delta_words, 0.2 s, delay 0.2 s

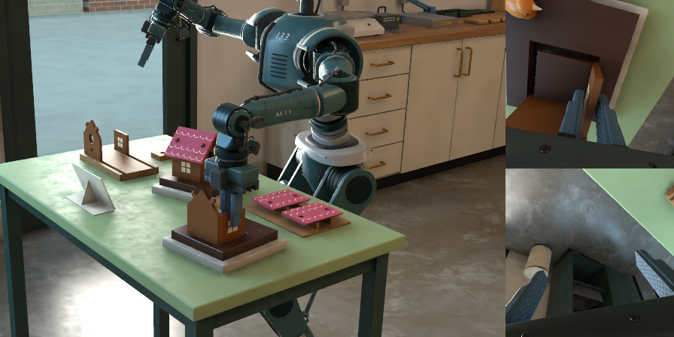R -326 438 2381, -42 91 -1, 2 0 -100, 110. L -29 594 1467, 1 100 0, 72 0 -69, 16. Base. Camera 678, 1 31 95, 100 -3 0

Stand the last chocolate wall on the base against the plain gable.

R right 0 L up 6 tipaway 0 open 4
